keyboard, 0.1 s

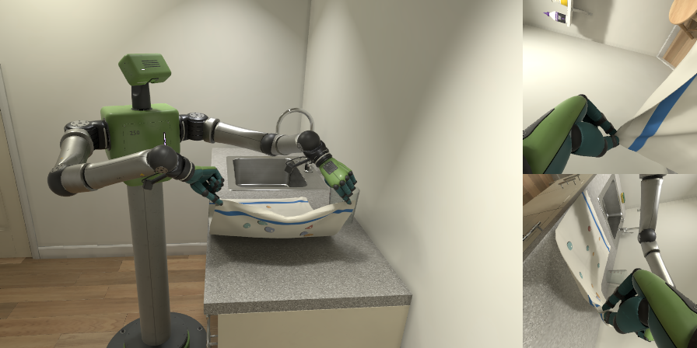R -108 459 965, 65 75 -10, 17 -1 99, 0, tips 8 38 124, 17 49 125, 6 44 67, -10 42 59, -22 41 54. L 289 461 1012, 61 79 3, -16 8 98, 0, tips 14 -38 125, 17 -51 125, 7 -45 63, -10 -43 56, -22 -42 51. Camera 701, 2 36 93, 100 -4 0

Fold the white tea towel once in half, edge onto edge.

R> r13 w2 L> a1 r13 w2 k1
